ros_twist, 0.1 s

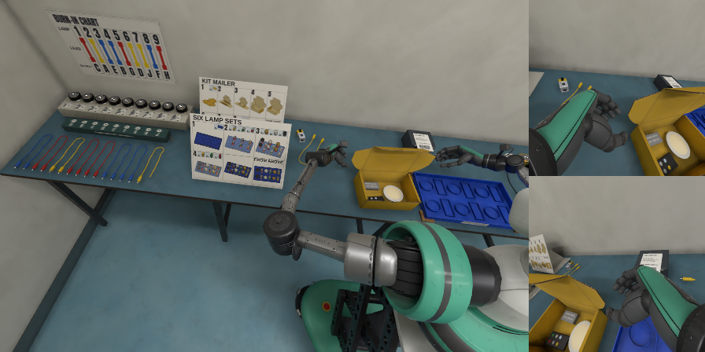R 592 -195 969, -13 81 -58, 99 11 -6, 35, tips 15 22 124, 21 72 125, 4 72 125, -13 73 121, -27 74 109. L 539 220 961, 2 -76 -65, -100 -8 5, 35, tips 15 -21 124, 20 -71 125, 4 -71 125, -13 -72 121, -27 -74 109. Base. Camera -142 527 1746, 58 2 -82, 10 -99 5

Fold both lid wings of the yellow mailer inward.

right_twist: {linear: {x: 0.028, y: 0.014, z: 0.012}, angular: {x: 0.29, y: 0.02, z: -0.02}}
right_gripper: {position: 0.035}
right_thumb: {thumb_x: 0.000, thumb_y: 0.000, thumb_z: 0.000}
right_index: {index_x: 0.000, index_y: 0.000, index_z: 0.000}
right_middle: {middle_x: 0.000, middle_y: 0.000, middle_z: 0.000}
right_ring: {ring_x: 0.000, ring_y: 0.000, ring_z: 0.000}
right_little: {little_x: 0.000, little_y: 0.000, little_z: 0.000}
left_twist: {linear: {x: 0.054, y: -0.012, z: 0.017}, angular: {x: -0.56, y: 0.00, z: 0.11}}
left_gripper: {position: 0.035}
left_thumb: {thumb_x: 0.000, thumb_y: 0.000, thumb_z: 0.000}
left_index: {index_x: 0.000, index_y: 0.000, index_z: 0.000}
left_middle: {middle_x: 0.000, middle_y: 0.000, middle_z: 0.000}
left_ring: {ring_x: 0.000, ring_y: 0.000, ring_z: 0.000}
left_little: {little_x: 0.000, little_y: 0.000, little_z: 0.000}
cmd_vel: {linear: {x: 0.000, y: 0.000}, angular: {z: 0.00}}
